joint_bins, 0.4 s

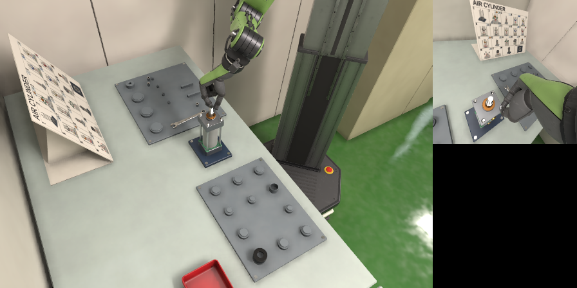R joints -3 27 118 -109 108, 396 -345 158, 25 17 -95, -16 -96 -21, 0, tips 12 43 122, 17 54 124, 6 45 63, -10 43 56. Torso joints 901. Base. Camera 1123 -170 881, -62 -14 -77, -26 97 3

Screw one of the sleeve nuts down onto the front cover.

133 125 124 120 149 1 127 125 129 127 131 129 128 128 129 128 128 128 128 128 128 128
